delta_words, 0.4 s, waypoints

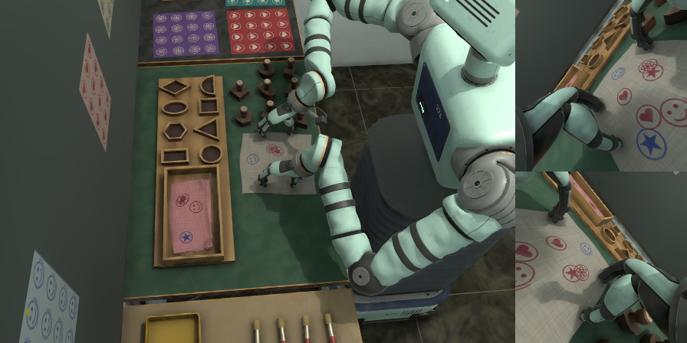R 88 1077 803, 0 100 0, -99 0 -14, 60, tips 13 3 104, 18 75 105, 3 76 105. L 90 1078 642, 0 100 -1, 99 0 -11, 59, tips 13 -3 105, 18 -75 105, 3 -76 105. Base. Camera 1095, 3 85 53, 100 -3 0

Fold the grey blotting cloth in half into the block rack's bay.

R near 2 close 1t500500500i500500500m500500500 L right 0 open 1t500499500i500500500m500500500 B500500500
